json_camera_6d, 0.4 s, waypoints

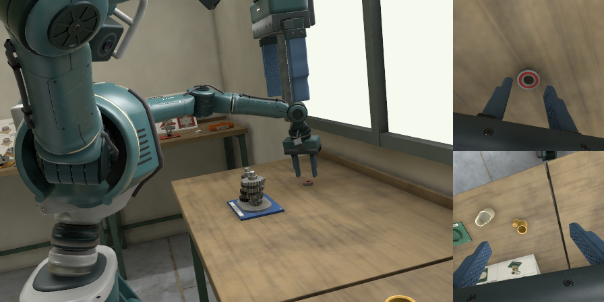R 80 -82 567, 14 97 20, -15 -18 97, 110. L 260 71 1375, 20 93 31, -87 2 49, 45. Base. Camera 420, -14 -97 -20
{"right": {"position": [0.080, -0.082, 0.567], "rotation": [-0.979, 0.165, -0.118, -0.148, -0.179, 0.973], "gripper": 0.110}, "left": {"position": [0.260, 0.071, 1.375], "rotation": [-0.450, 0.371, -0.812, -0.870, 0.024, 0.492], "gripper": 0.045}, "base": [0.000, 0.000, 0.000]}

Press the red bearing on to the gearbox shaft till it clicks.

{"right": {"position": [0.079, -0.083, 0.567], "rotation": [-0.979, 0.165, -0.118, -0.147, -0.179, 0.973], "gripper": 0.110}, "left": {"position": [0.264, 0.094, 1.378], "rotation": [-0.451, 0.372, -0.812, -0.869, 0.024, 0.494], "gripper": 0.045}, "base": [0.000, 0.000, 0.000]}
